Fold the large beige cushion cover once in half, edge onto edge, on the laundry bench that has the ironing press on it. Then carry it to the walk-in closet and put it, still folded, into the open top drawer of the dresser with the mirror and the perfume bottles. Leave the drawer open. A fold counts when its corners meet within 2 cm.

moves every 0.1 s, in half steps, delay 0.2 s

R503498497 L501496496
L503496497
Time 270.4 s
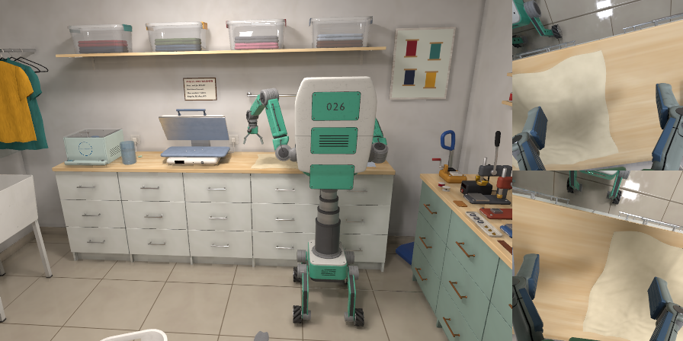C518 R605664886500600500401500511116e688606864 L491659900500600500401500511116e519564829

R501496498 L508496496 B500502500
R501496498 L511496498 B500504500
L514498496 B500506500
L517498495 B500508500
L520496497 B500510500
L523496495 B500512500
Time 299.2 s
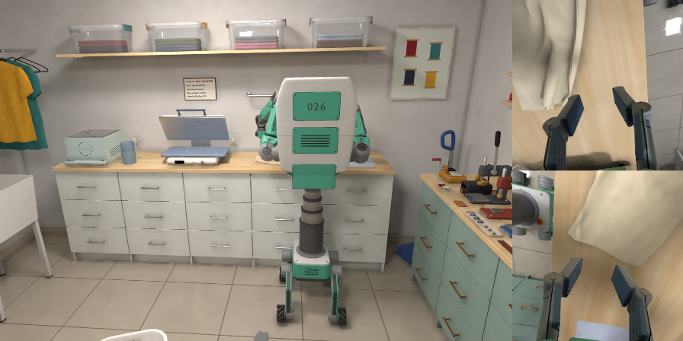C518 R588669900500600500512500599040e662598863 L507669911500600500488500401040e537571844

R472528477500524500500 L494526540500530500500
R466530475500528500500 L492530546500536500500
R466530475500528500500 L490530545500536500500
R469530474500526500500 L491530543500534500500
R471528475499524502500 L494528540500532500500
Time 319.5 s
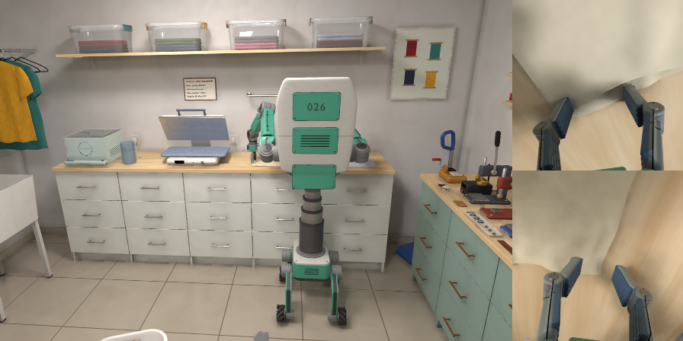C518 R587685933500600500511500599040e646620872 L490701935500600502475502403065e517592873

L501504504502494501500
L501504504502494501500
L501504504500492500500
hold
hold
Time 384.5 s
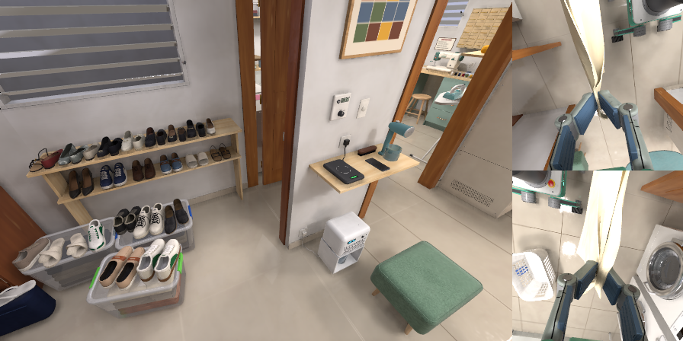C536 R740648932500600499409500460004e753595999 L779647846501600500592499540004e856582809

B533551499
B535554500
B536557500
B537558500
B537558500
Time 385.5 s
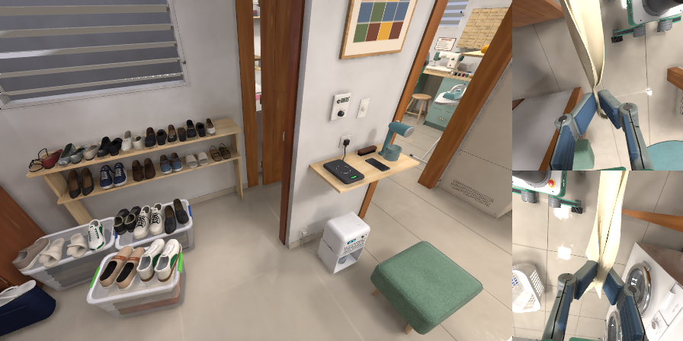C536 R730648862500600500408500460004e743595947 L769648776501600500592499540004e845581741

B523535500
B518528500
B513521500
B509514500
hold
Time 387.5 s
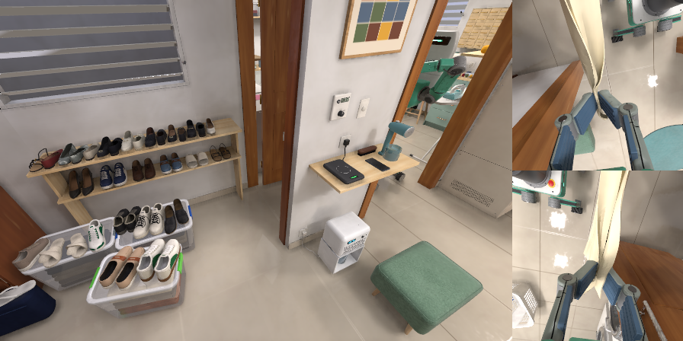C536 R747648784500600500408500460004e759595867 L785647697501600500592500540004e861582661

B506571500
B506571500
B506570500
B506568500
B506565500
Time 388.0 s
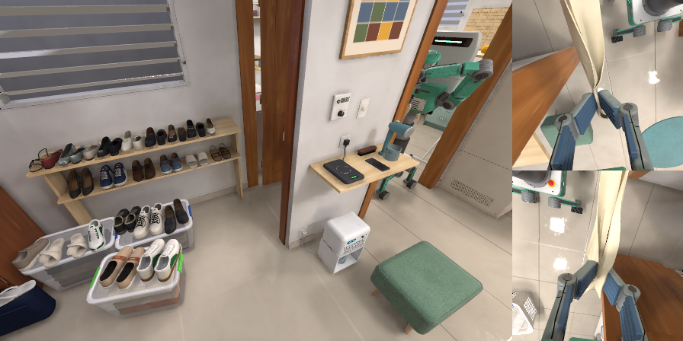C536 R758648750500600500408500460004e770595838 L796647664501600500592500540004e871582632

B506561500
B505557500
B504553500
B504548500
B504542500
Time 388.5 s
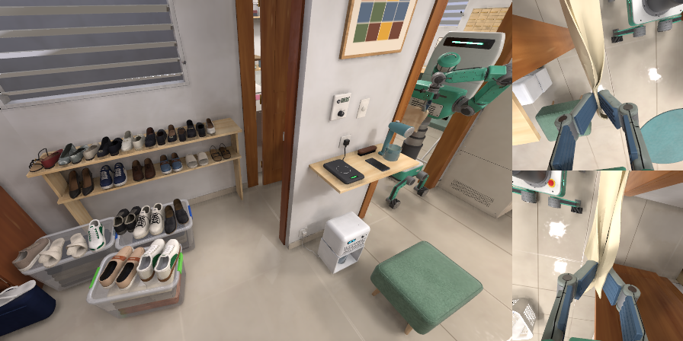C536 R769648717500600500408500460004e781595805 L807648631501600500592499540004e882581599

B503536500
B502529500
B502522500
B501515500
B501508500
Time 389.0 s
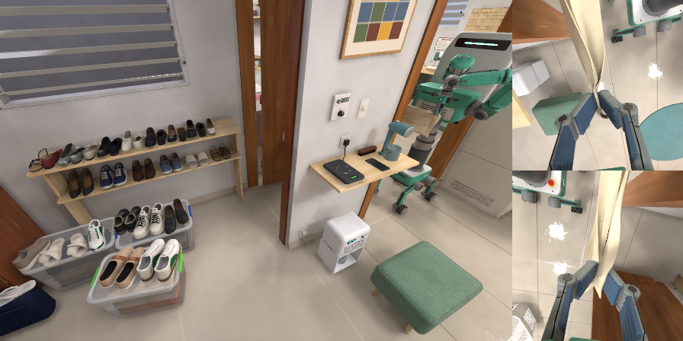C536 R776647698500600500408500460004e788595784 L814648611501600500592499540004e889581578

B501504500
B500505500
B500510500
B501515500
B502521500
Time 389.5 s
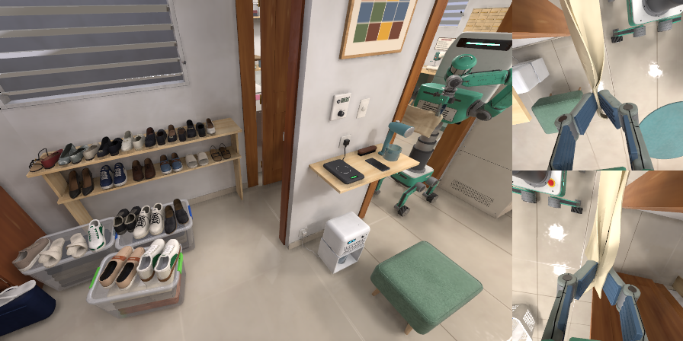C536 R777648696500600499408500460004e790595780 L815647609501600499592499540004e891581574

B503526500
B503531500
B503535500
B503539500
B504544500
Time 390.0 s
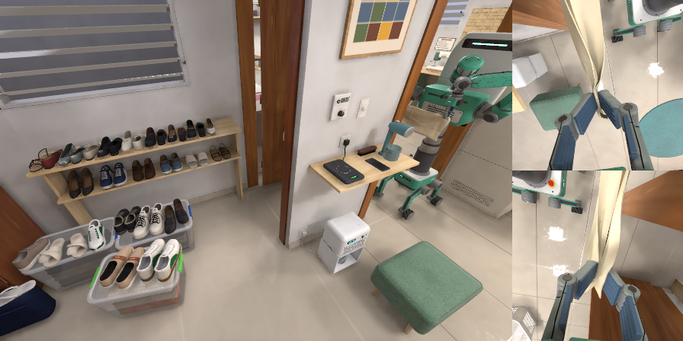C536 R782648680500600500408500460004e795595763 L820647593501600500592499540004e897582557

B504548500
B505552500
B505556500
B505559500
B505562501
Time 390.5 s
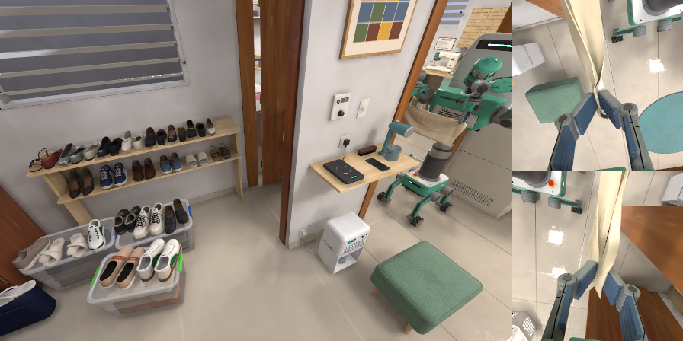C536 R790648657500600499408500460004e802595743 L828647571501600500592500540004e904582537

B505565501
B506567500
B506569500
B506571501
B506572501
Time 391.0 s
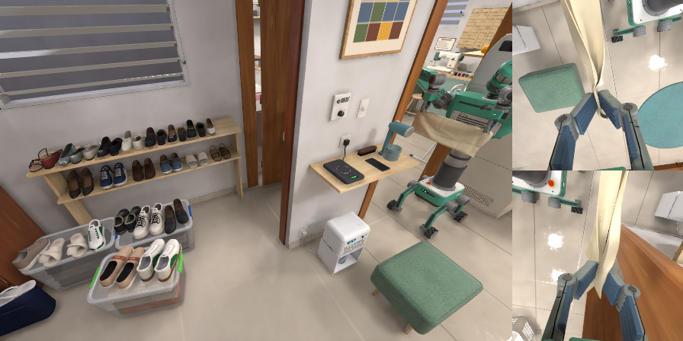C536 R802648620500600500408500460004e815595703 L841647533501600500592500540004e917582498

B507573500
B507574500
B506574500
B506574500
B506573501
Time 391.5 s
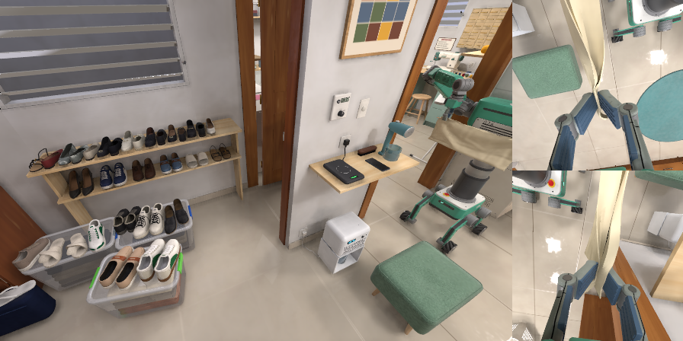C536 R815648581500600500408500460004e828595665 L854648495501600500592499540004e931582460

B506572501
B506570500
B506569500
B506567501
B506564501
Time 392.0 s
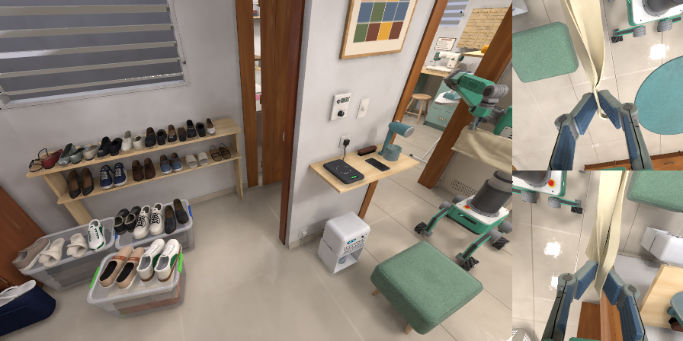C536 R829648544500600500409500460004e841595628 L867648458501600500592499540004e943581423

B505561500
B505558500
B505555500
B505552500
B504548500
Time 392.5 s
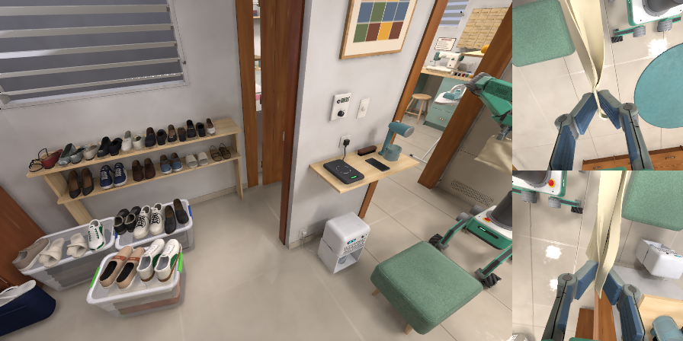C536 R840647512500600500409500460004e852595597 L878648426500600500592500540004e955581391

B503543501
B503538501
B503534500
B503530500
B502525500
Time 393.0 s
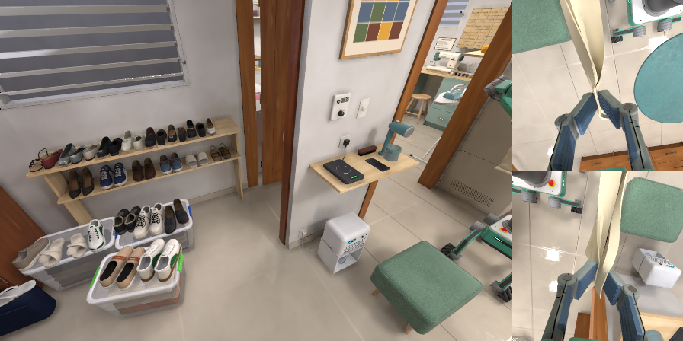C536 R847647490500600500409500459004e859595575 L886648404500600500591500540004e962581370

B502519500
B501514500
B501509500
hold
hold
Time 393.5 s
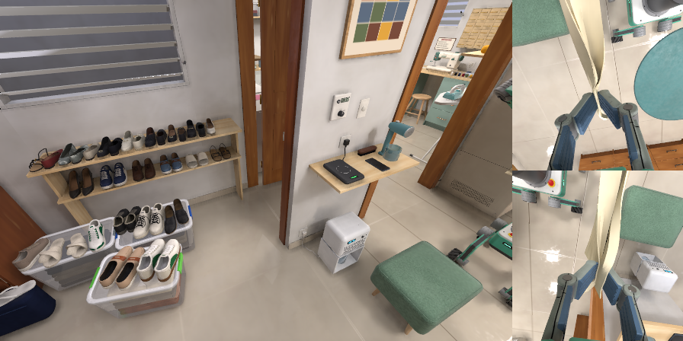C536 R851647481500600500409500459004e863595566 L889648395501600500591499540004e965581361

hold
hold
hold
hold
L503498500
